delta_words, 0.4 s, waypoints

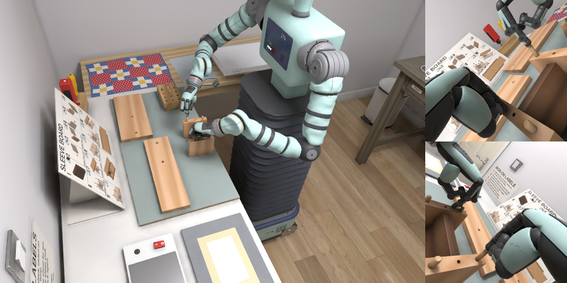R -61 867 1027, -9 94 -33, -48 -33 -81, 0, tips 18 37 68, 15 40 104, 5 36 63. L -22 896 919, -31 94 14, 94 33 -12, 0, tips 17 -37 68, 16 -32 101, 5 -37 63. Base. Camera 1867, 3 70 71, 100 -5 0

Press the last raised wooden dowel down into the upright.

R left 2 down 9 near 1t500500500i499503501m500500501 L down 6 near 2 tipaway 0t500500500i498498501m500500500 B500500500
